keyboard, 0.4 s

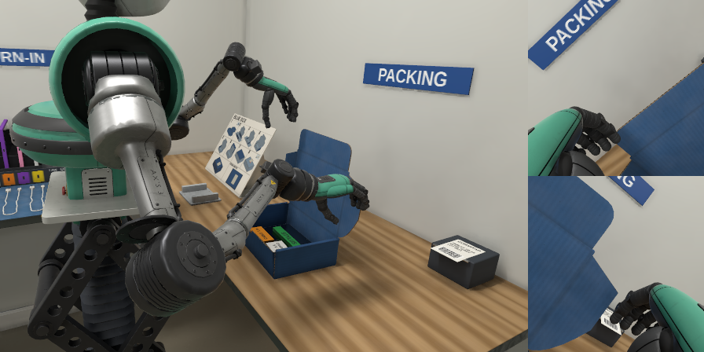R 200 333 810, 49 83 26, 76 -55 34, 47, tips 15 18 124, 21 78 125, 4 80 125, -13 81 121, -27 82 110. L 56 171 1091, 18 98 8, -91 19 -38, 64, tips 15 -5 125, 21 -85 125, 4 -84 125, -12 -86 122, -27 -86 110. Base. Camera 524, 1 30 95, 100 -4 0

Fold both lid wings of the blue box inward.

R> d70 r37 s14 i3 e1 l11 thumb 0 -7 1 index 0 2 0 middle 0 -1 0 ring 0 -2 0 little 0 -2 0 L> d84 r11 w6 i1 q2 l3 x18 thumb 0 -7 0 index 0 9 0 middle 0 6 0 ring 0 7 0 little 0 4 0
